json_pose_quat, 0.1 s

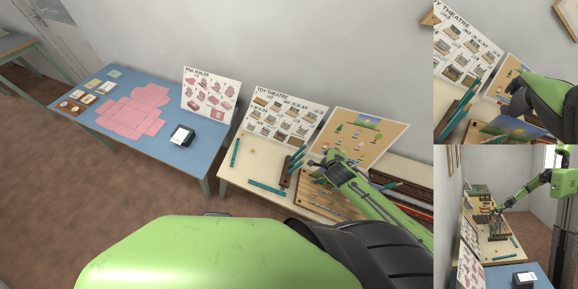R 401 -476 1034, 14 -21 -97, 78 -57 24, 38, tips 16 43 123, 21 93 125, 4 98 125, -9 33 67. Base. Camera 117 2 1645, 51 2 -86, 3 -100 0
{"arm": {"position": [0.401, -0.476, 1.034], "rotation": [0.125, 0.887, 0.444, 0.019], "gripper": 0.038, "thumb": [0.016, 0.043, 0.123], "index": [0.021, 0.093, 0.125], "middle": [0.004, 0.098, 0.125], "ring": [-0.009, 0.033, 0.067]}, "base": [0.000, 0.000, 0.000]}

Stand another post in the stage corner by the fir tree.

{"arm": {"position": [0.396, -0.434, 1.036], "rotation": [0.106, 0.856, 0.504, 0.040], "middle": [0.004, 0.099, 0.125]}}
